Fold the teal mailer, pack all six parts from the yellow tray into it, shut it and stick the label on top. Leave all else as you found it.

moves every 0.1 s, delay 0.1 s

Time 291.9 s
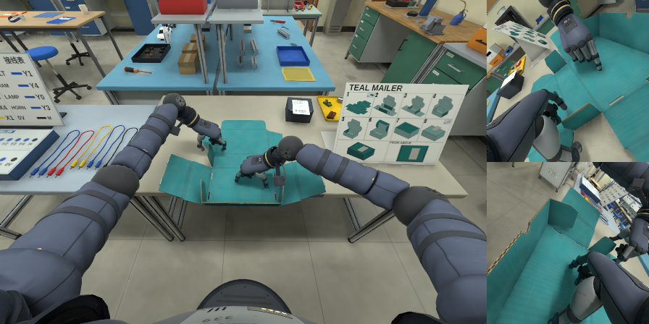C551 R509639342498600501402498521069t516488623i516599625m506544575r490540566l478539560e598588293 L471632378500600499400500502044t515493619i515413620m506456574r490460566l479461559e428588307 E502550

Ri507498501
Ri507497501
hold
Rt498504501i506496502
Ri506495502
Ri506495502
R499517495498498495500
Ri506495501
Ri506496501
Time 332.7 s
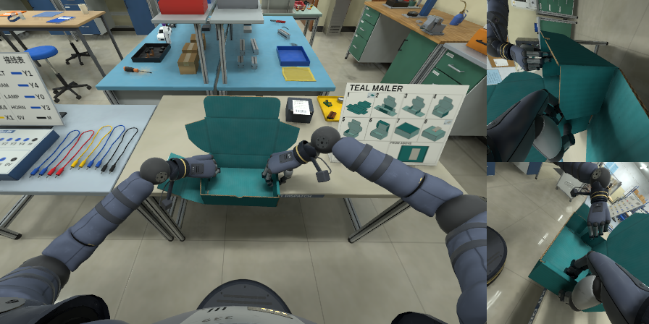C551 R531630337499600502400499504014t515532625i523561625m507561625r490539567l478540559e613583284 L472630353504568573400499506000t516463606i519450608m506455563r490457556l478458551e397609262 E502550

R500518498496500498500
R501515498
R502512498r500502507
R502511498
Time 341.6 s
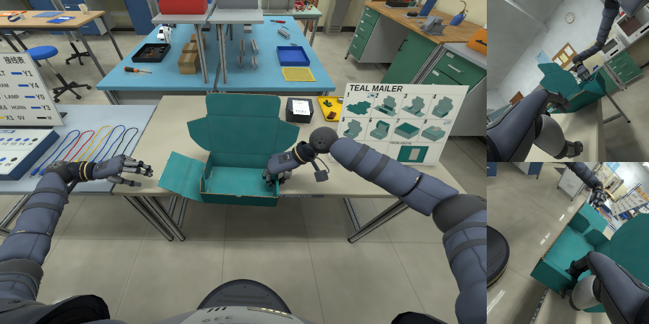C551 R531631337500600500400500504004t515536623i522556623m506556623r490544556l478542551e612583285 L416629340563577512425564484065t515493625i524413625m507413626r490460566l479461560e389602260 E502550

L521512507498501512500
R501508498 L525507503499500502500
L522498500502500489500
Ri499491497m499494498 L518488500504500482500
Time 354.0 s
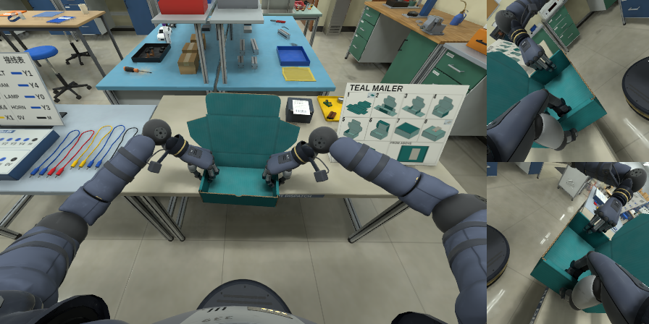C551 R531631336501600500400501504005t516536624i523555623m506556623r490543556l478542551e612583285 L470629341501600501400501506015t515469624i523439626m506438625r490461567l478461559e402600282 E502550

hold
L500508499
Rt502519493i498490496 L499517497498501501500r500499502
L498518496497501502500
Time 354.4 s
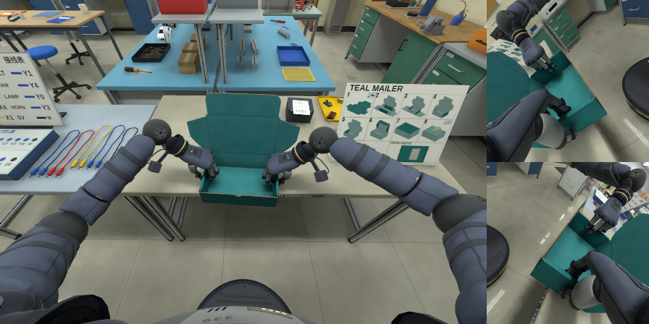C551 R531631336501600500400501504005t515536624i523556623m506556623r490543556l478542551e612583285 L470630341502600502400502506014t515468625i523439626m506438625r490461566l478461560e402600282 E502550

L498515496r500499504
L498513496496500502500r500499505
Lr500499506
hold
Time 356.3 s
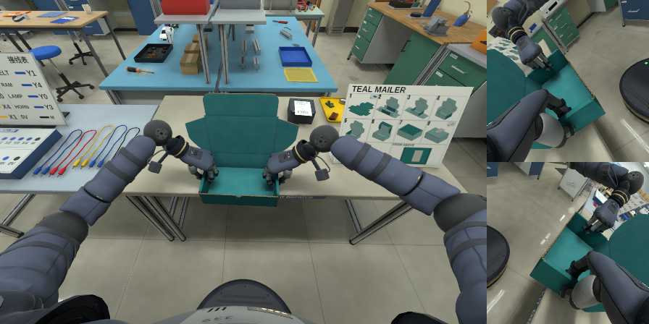C551 R530629337500600501400500504005t515536624i523556624m506556623r490543556l478542551e612583287 L469630340500600499400500506004t515462623i523443625m506443624r490458557l478459552e401600284 E502550

R498502504 Ll500499499 B543502560
R498501502 Lt502481492i498511495m500507497 B544502560
Lt503478491i498513495m500509497 B540502556
Lt503476489i498515494m499510496 B532502545
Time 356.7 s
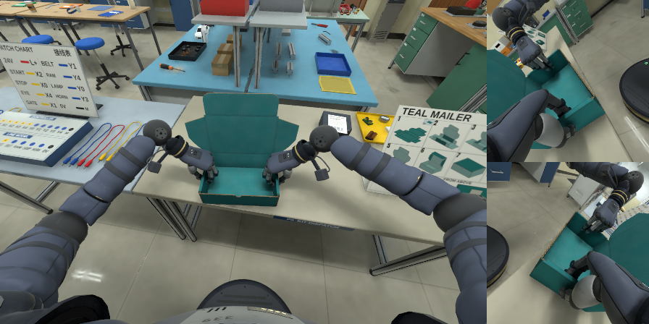C551 R530630336501600500400501504005t515536624i523555624m506556623r490543556l478542551e611583289 L469630339500600499400500506004t515462623i523443625m506442624r490457556l478459551e400600282 E502550

Lt503475488i497515494m499511495 B520501527
R501499498 Lt502476489m499510495
L501502498t502477490
hold
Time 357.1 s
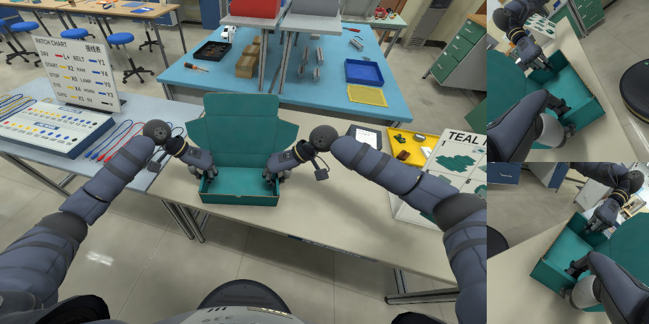C551 R531630336501600500400501504005t515536624i524556624m506556623r490543556l478542551e613583284 L469630339501600499400501506004t515462623i523443625m506443624r490457556l478458551e402600282 E502550

hold
L499502501t503478490i498513494m500509496
hold
hold
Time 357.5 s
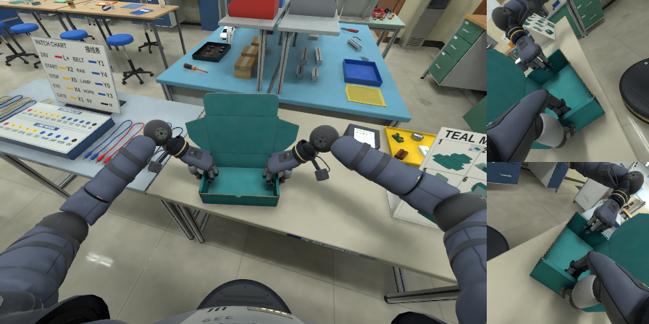C551 R531630336501600500400501504005t515536624i524556624m506556623r490543556l478542551e613583285 L470630339500600499400500506004t515462623i523443625m506443624r490457556l478458551e402600282 E502550

R508500514500498500500 L508500511500499500500
R515501530500497500500 L517501522500497500500t503477490i498514495
R521501541500496500500 L523501531500496500500
R523501544500496500500 L525501533500496500500
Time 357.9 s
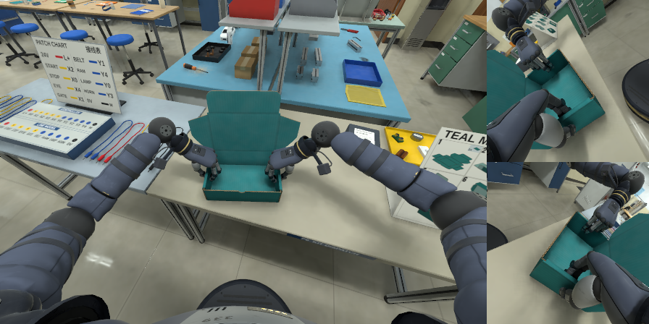C551 R535630345501600500400501502005t515536624i524555624m506556623r490543556l478542551e609582289 L474630346501600498400501503004t515462623i523443625m506443624r490457556l478458551e409599289 E502550

R524500545500495500500t502518493 L525501534500495500500
R522499543500495500500 L524501533501495500500t502478491i498513495m499508497
R519499538500496500500 L521501530501496500500t502479491i498512495m499507497
R516499530500497500500 L517501524501497500500t502480492
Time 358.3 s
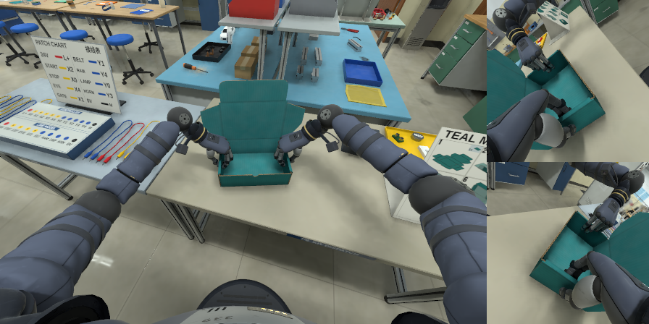C551 R545630363501600500400500495005t515536624i524555624m506556623r490543556l478542551e599579298 L484630360501600498400501496004t515462623i523443625m506443624r490457556l478458551e421596298 E502550

R509499517t503520492i497488495m500494497 L509501514t502481492i498511495m500506497
L503501504i498510496
Lt501482493m500505498
L500501499500500500500t502480492i498511496m499506497
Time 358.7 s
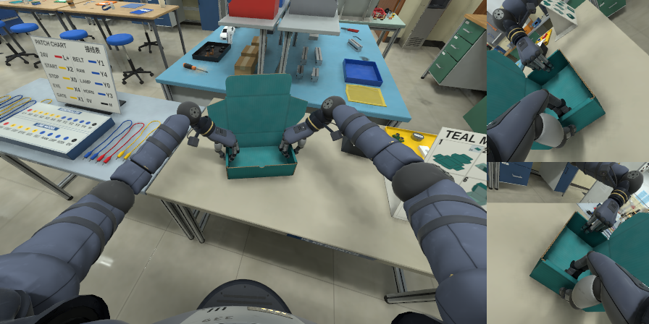C551 R548630369500600500400500493005t515536624i522555624m507556623r490543556l478542551e595577300 L488630365501600499400501494004t515463623i523443625m506443624r490457556l478458551e424595300 E502550

Rt502515495i499491496m499495498 Lt501484494i499509497m499505498
Rt501505499i500497499m500498500 Lt501495498i500503499m500502499
Rt500499500i500501500m500501500 Lt500501500i500499500m501499500
Rt500498500i500502500m500502500 Lt500502500i500498500m501498500
Rt500497500i500503500m500504500 Lt500503500i500497500m500497500
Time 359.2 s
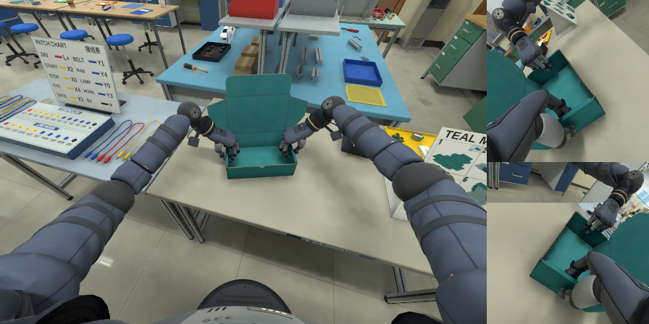C551 R548630369501600500400501493008t515534625i523557624m507557624r490543556l478542551e595577300 L488630365501600499400500494007t515464623i523442625m506442624r490457556l478458551e424595300 E502550

Rt500497500i500504500m500504500 Lt500504500i500496500m500496500
Rt500488500i500513501m500513501r500498504l500499503 Lt500513500i500487500m500487501r500502504l500501501
Rt500481499i501522501m500520501r500499504 Lt500520501i500480500m500480501r500501504l501502505
Rt500477499i501525501m500524501r500498507l501498506 Lt500523501i500477500m500477501r500502507l500501504
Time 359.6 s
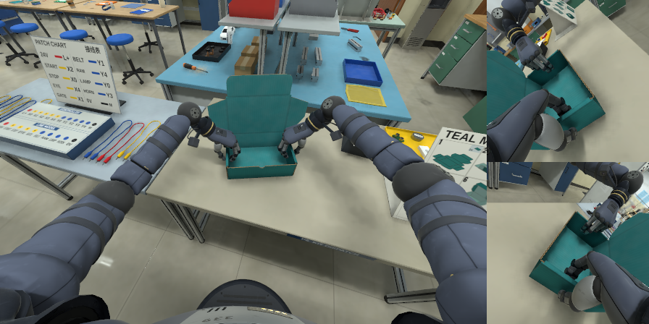C551 R548630369501600500400501493034t515522625i523571625m507571625r490542559l478541553e595577300 L488630365501600499400501494034t515477624i523428625m507428625r490459559l478460553e424595300 E502550

Rt500484500i501516501r500499504l501499503 Lr500501506l500501503
Ri500507500r500500503 Lt500509500r499500506l500500502
Rr500500502l500500502 Lr499500506
Lr500500506l501500502
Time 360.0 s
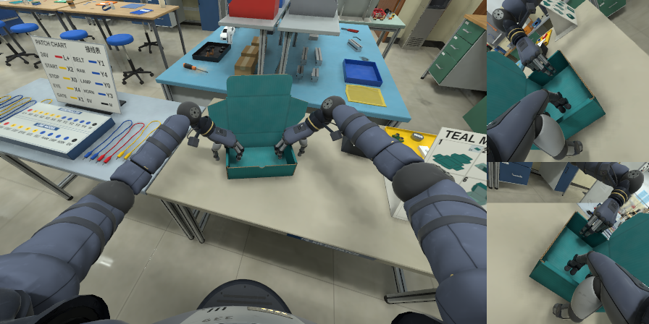C551 R548630369501600500400501493066t515506625i524587626m507587625r490541563l479540556e595577301 L488630365501600499400501494065t515493625i523413625m507413625r490460563l478460556e424595301 E502550

Rr500500502 Lr500500506
Rr500500502l500500502 Ll500500502
R501499501 L500502500500499501500
R502496502r500499502 L499498500l500500501
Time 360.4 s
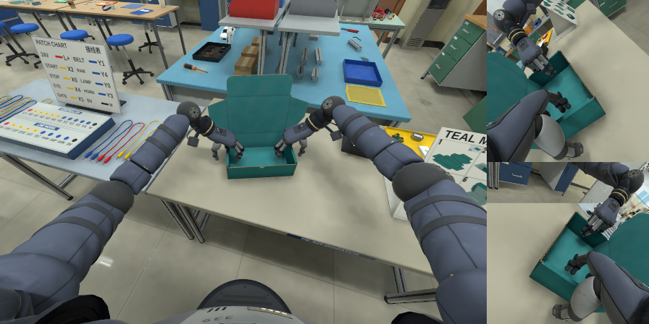C551 R548630369501600500400501493066t515506625i524587625m507587625r490541566l478539559e596577301 L488629365501600500400501493066t515494624i523413625m507413625r490460567l478460559e424595300 E502550

R501483501 L499484501500499500500
R500469499l501500500e509486500 L500468501
R499462498r500500499e509482502 L500460500r500500499
R498463495 L497460500500498500500r500500498
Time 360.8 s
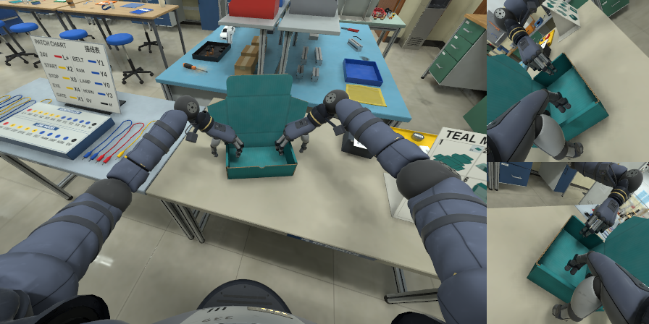C551 R549621369501600500400501493066t515506625i523587625m507587625r490540567l479539560e598572301 L487620365501600500400501492066t515494624i523413625m507413625r490460570l478461559e423591302 E502550

R491467479500502500500 L479462500501487500500
R485472461500505500500 L458462500502475499500r500500498
R481475448500506500500 L445461499503469497500r500500498
R480474445500505501500 L442460499503468497500
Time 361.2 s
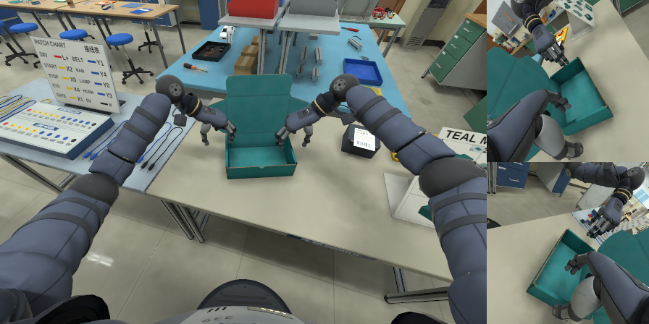C551 R544607357501600501400501497066t515506625i523587625m507587625r490540566l479539559e609571294 L475604365501600503405502468066t515494624i523413625m507413625r490460568l478461559e409589297 E502550

R481476446499505501500e525494480 L443460500502468498500
R482476448499506501500e521490483 L445460502502468498500
R482475447499506500500 L446462502503467498500
R480473446499505500500 L446463501503467498500
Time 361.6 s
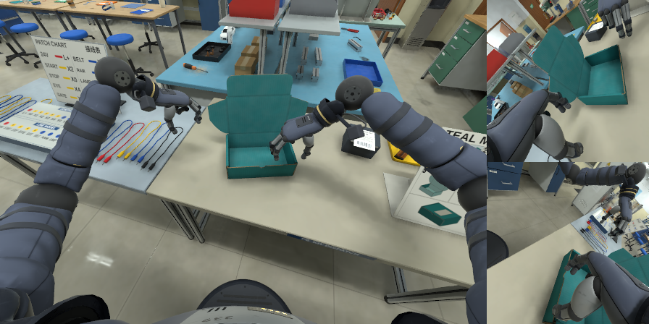C551 R536597334501600501400501506066t515506625i523587625m507587625r490540566l479539559e619568286 L451586366503600508431508428066t515494624i523413625m507413625r490460567l478461559e395583289 E502550

R479473445499505501500 L445463500503468498500
R480474446499506501500 L445462499503468498500
R480474445499506500500 L445462499502467498500
R481474447499505500500 L445461499502467498500
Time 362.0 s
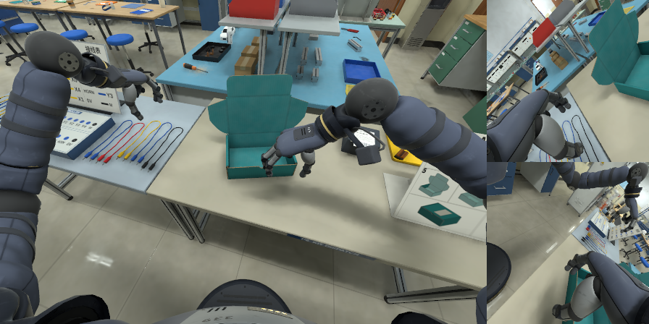C551 R528585311500600500401500514066t515506625i523587625m507587625r490540566l479539559e621563285 L427570366501599514474514404066t515494624i523413625m507413625r490460567l478461559e386576285 E502550

R487484465 L444460500503467498500
R495495487499501500500 L446462501503469499500
L465475502502480500500
L488491502500492500500
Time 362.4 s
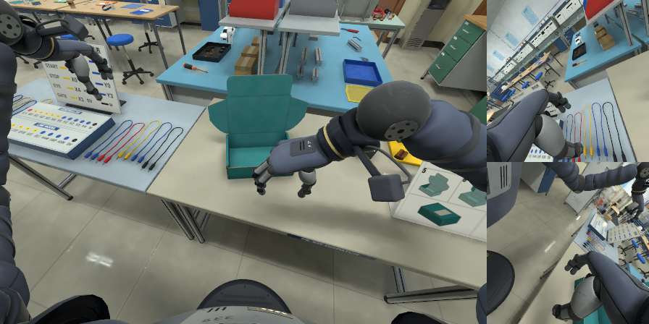C551 R523580299501600500402501518066t515506625i523587625m507587625r490540566l479539559e620561287 L403553366497598518521518404066t515494624i523413625m507413625r490460567l478461559e383567285 E502550

hold
R500499500
hold
hold
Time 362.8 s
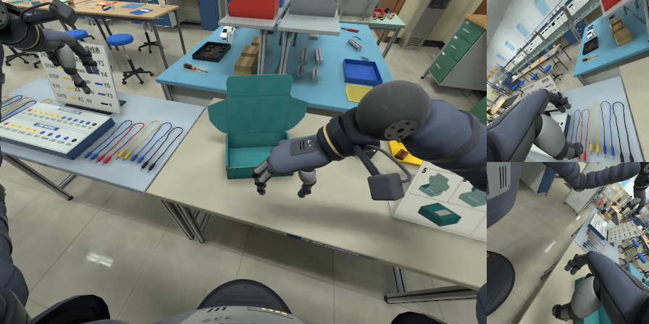C551 R523580299501600500402501518066t515506625i523587625m507587625r490540566l479539559e620560287 L402553366496598517523518404066t515494624i523413625m507413625r490460567l478461559e383567285 E502550

L501500500
L501499500
hold
hold
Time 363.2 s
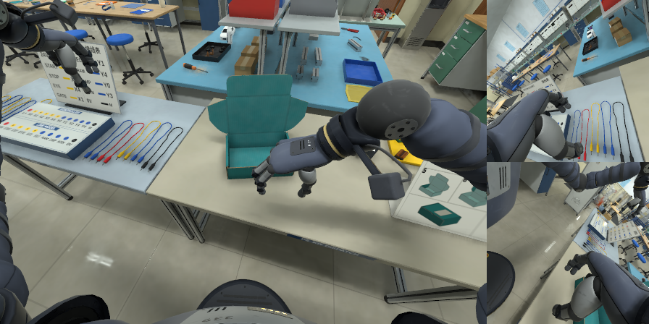C551 R523579299501600500402501518066t515506625i523587625m507587625r490540566l479539559e620561287 L402553366496598517522518404066t515494624i523413625m507413625r490460567l478461559e383567285 E502550

hold
B500500498
B498500493
B496500485
B493500478
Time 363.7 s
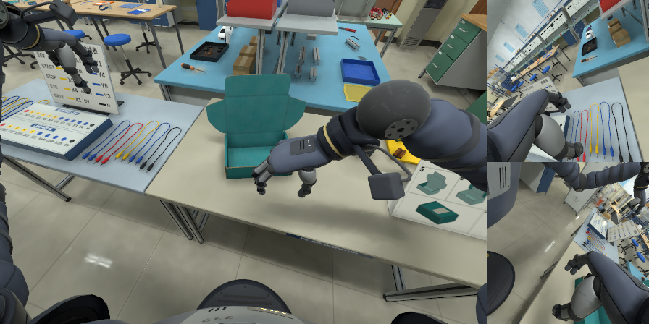C551 R523580299501600500402501518066t515506625i523587625m507587625r490540566l479539559e620560287 L402553366496598517522517404066t515494624i523413625m507413625r490460567l478461559e383567285 E502550

L502499499 B491500471
R501500499 B488500465
B486500458
L501499499 B485501451
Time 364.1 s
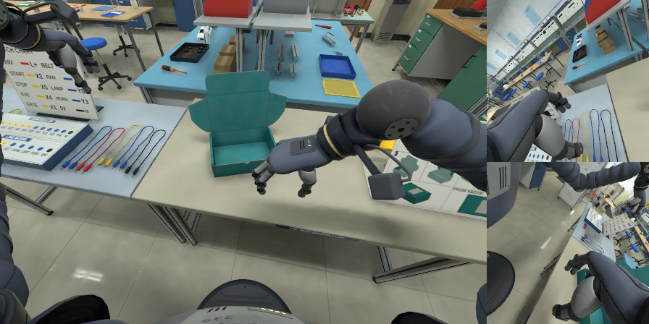C551 R523580299501600500402501518066t515506625i523587625m507587625r490540566l479539559e620560287 L403553366496598517522517404066t515494624i523413625m507413625r490460567l478461559e383567285 E502550

L501499499 B483501444
B481501438
R501500499 L501500500 B480501434
L501499499500501500500 B479501429
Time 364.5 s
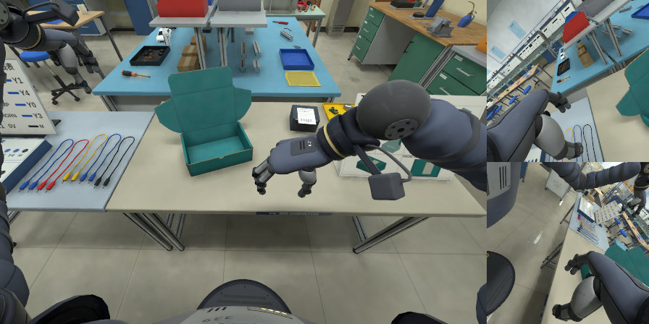C551 R523580299501600500402501518066t515506625i523587625m507587625r490540566l479539559e620561287 L403553366496598517522517404066t515494624i523413625m507413625r490460567l478461559e383567285 E502550

B478502425
B477502422
L500500500 B476502420
B475502419
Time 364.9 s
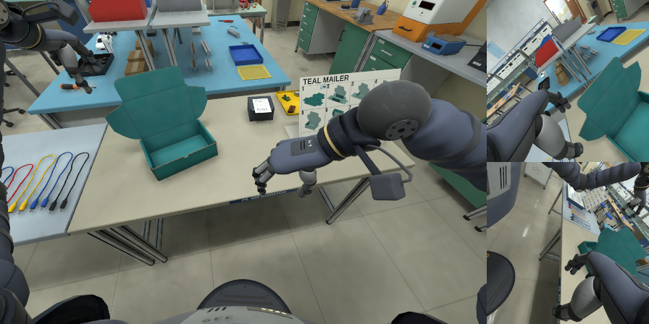C551 R523580299500600500402501518066t515506625i523587625m507587625r490540566l479539559e620561286 L403553366497599517522517404066t515494624i523413625m507413625r490460567l478461559e383567285 E502550

B475502418
B476502419
B477502420
L500500500 B477502422
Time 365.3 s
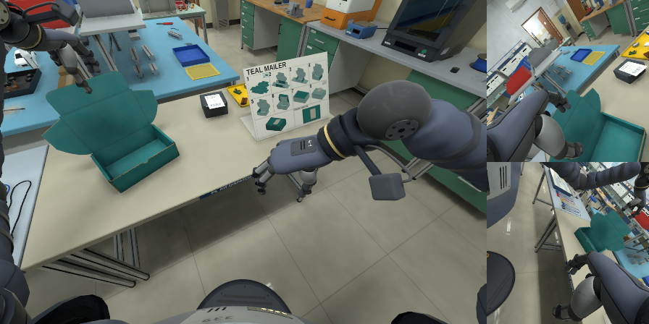C551 R523580299500600500402501518066t515506625i523587625m507587625r490540566l479539559e620561287 L403553367496598517522517404066t515494624i523413625m507413625r490460567l478461559e383567286 E502550

B477502424
B478502427
B480502432
B481502437
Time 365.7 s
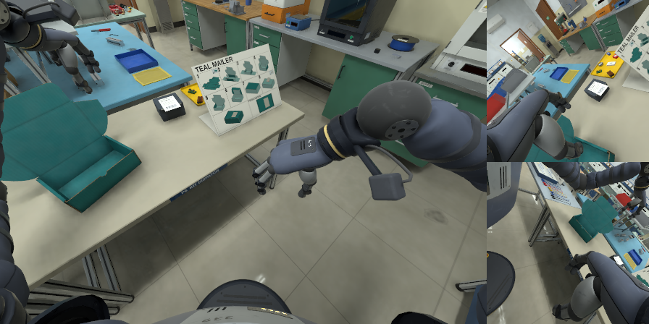C551 R523580299500600500402500518066t515506625i523587625m507587625r490540566l479539559e620561287 L403553367496598517522517404066t515494624i523413625m507413625r490460567l478461559e383567286 E502550

B483502442
L499500500 B485501447
B486501454
L498500500 B488501460
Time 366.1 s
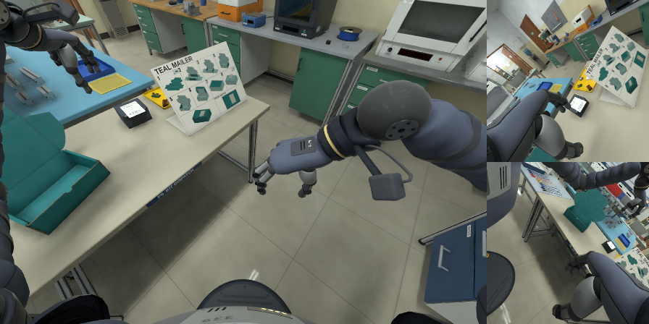C551 R523580299500600500402501518066t515506625i523587625m507587625r490540566l479539559e619561289 L403553366496598517522517404066t515494624i523413625m507413625r490460567l478461559e382567285 E502550

B491501467
B493501474
R499500501 L499501500 B495501481
R499500501 B498501490
